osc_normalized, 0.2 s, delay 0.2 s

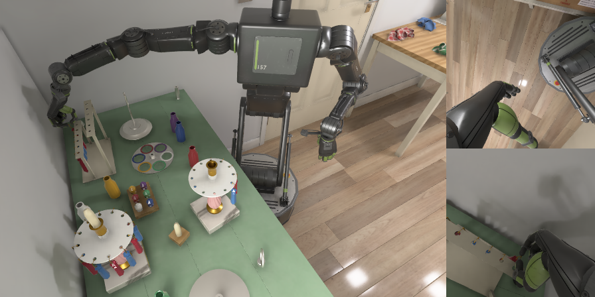R 297 -802 907, -13 22 -97, 48 -84 -25, 3, tips 18 33 107, 19 58 108, 7 45 63, -10 43 56, -22 42 51. L 84 267 698, -78 7 -62, -62 -20 76, 96, tips 15 12 123, 21 -106 124, 4 -106 125, -13 -107 122, -28 -104 102. Base. Camera 1026 -65 1630, -68 -10 -73, -13 99 -1

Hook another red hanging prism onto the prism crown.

[0.004, -0.009, 0.139, 0.000, 0.000, 0.000, 1.00, 0.000, 0.000, 0.000, 0.000, 0.000, 0.000, 0.000, 0.000, 0.000, 0.000, 0.000, 0.000, 0.000, 0.000, 0.000, 0.002, -0.001, 0.000, 0.000, 0.000, 0.000, -1.00, 0.000, 0.000, 0.000, 0.000, 0.000, 0.000, 0.000, 0.000, 0.000, 0.000, 0.000, 0.000, 0.000, 0.000, 0.000, 0.000, 0.000, 0.000]
